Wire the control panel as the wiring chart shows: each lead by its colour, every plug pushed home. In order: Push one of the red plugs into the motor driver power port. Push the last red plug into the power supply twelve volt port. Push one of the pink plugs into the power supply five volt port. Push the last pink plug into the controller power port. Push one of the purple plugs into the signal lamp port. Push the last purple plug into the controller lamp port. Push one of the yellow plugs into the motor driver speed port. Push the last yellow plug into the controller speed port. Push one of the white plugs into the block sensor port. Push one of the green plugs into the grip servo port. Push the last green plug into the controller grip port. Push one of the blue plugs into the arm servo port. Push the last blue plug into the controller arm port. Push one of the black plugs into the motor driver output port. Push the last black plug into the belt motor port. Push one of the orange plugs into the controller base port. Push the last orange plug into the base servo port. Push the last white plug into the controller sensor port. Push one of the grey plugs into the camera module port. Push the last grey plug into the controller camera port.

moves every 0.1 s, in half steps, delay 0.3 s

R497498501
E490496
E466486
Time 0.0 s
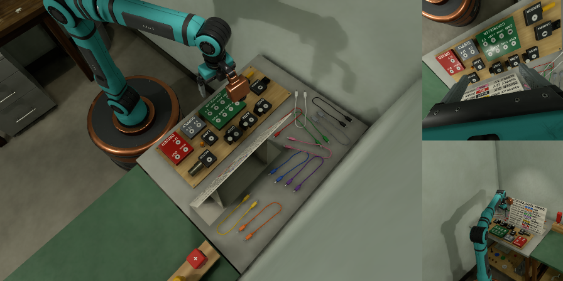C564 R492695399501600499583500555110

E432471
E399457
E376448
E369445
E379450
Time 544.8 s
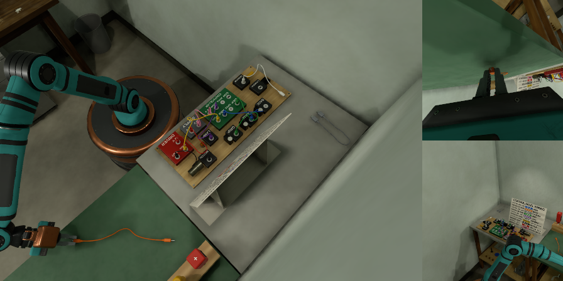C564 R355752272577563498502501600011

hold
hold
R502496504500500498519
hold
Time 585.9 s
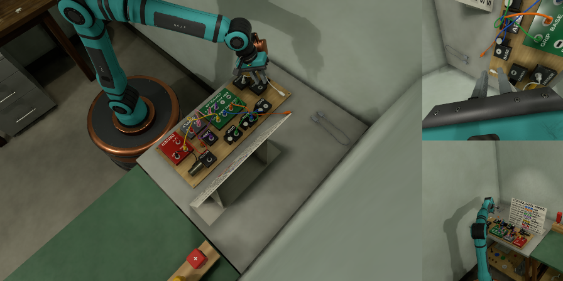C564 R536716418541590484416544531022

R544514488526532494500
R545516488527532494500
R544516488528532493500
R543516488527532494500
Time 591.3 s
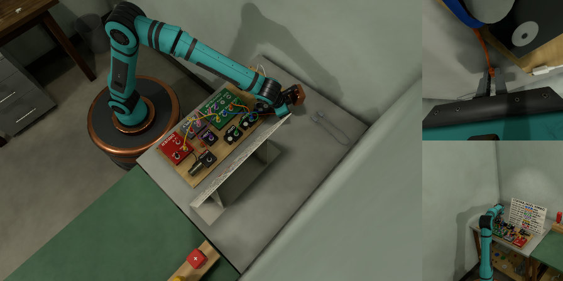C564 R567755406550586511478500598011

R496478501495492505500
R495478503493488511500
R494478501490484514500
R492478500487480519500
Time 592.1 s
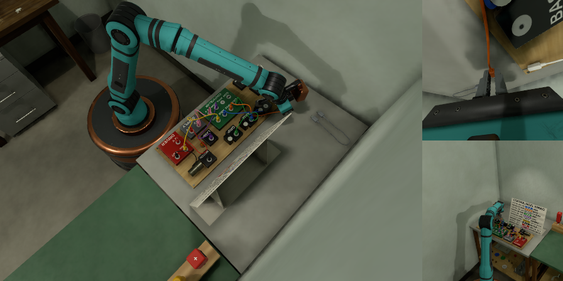C564 R566750406542590510468504595011

R482474500480474526500
R479474500479476525500
R477470500480476525500
R475468498479478524500
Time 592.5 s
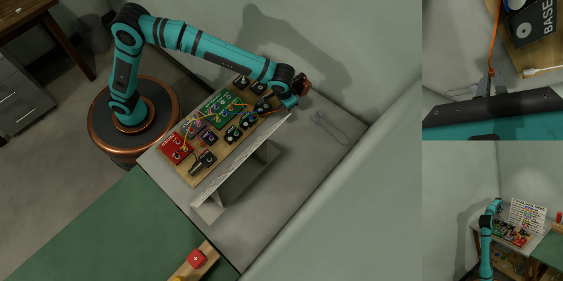C564 R565746406529596506454508588011

R474468498478478526500
R473472499477478525500
R473474500475478526500
R473478502475480526500
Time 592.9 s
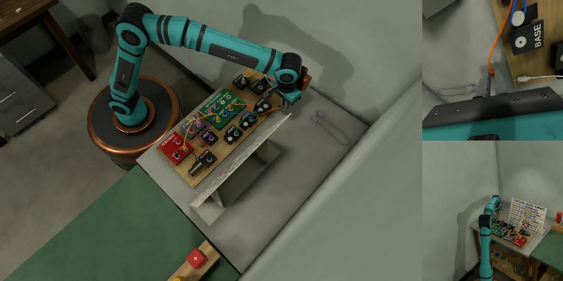C564 R561741405511599495437511577011

R472482505475482526500
R471484507474482525500
R468488508474482525500
R469490512473484524500
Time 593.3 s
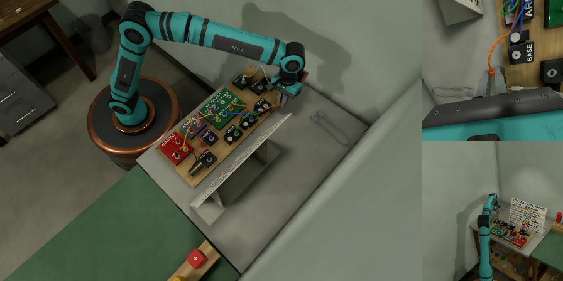C564 R556737405497598481426511566011

R469492512471486525500
R470492513471486525500
R471492511471486525500
R474492511470486525500
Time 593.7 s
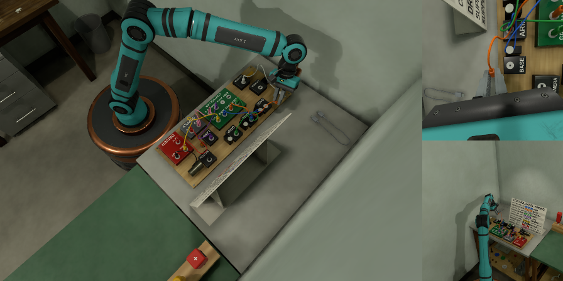C564 R551735407485592464417508556011

R476494511470488524500
R479498511468490521500
R483500511471492519500
R487504511475494517500
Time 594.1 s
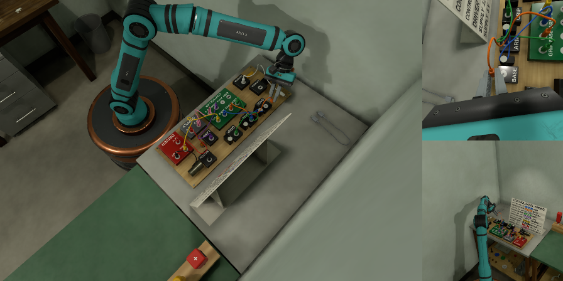C564 R546734409475581447412504547011

R491506509482496513500
R493508508486496508500
R492508506
R493510505496498502500
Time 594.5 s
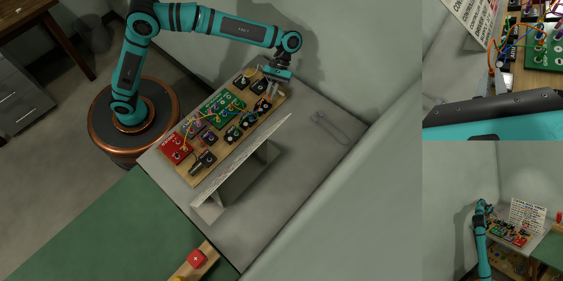C564 R544734410470568433409501542011

R496510502
R498508501
R498504501
R496502502
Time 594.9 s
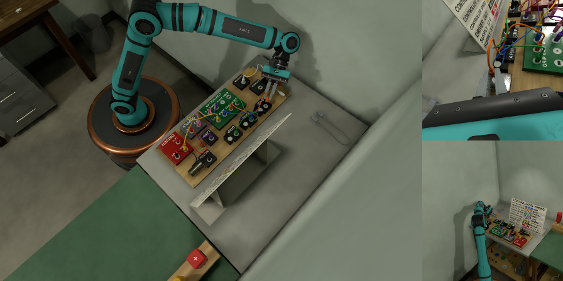C564 R543736412468561427408499540011

hold
hold
hold
hold
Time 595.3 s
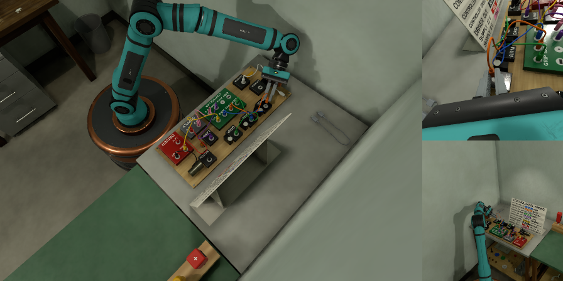C564 R543738412468560427408500539011

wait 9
R498500501498506501500
R500502500498510501500
R499506498498514501500
R499506498497514499500
R497504499497514499500
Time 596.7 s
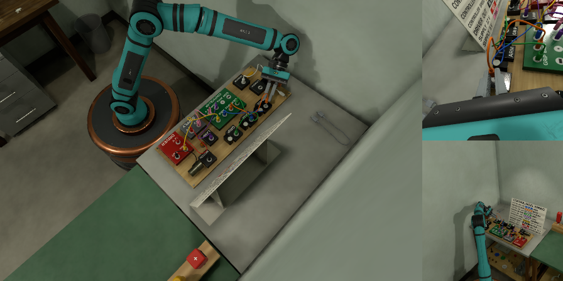C564 R542739412468560427408500540011

R497506499498514501500
R497506499
R497504499
R496500500
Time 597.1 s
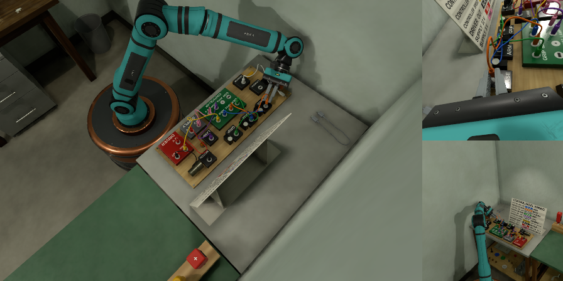C564 R543740412461559429413500549011

R496500500
hold
R498502501
R498502501
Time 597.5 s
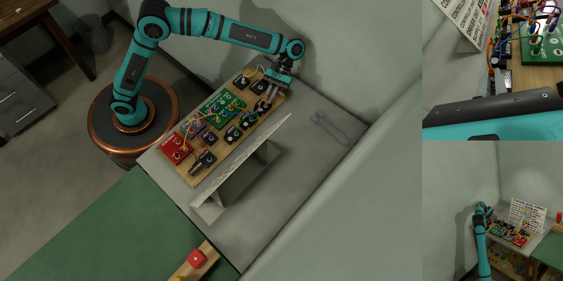C564 R543742412458559431414499551011

R498502501
hold
hold
R497498499501500497500
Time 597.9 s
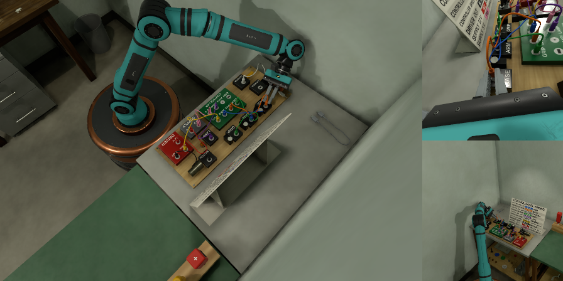C564 R543742412458559431414499551011

hold
hold
hold
hold
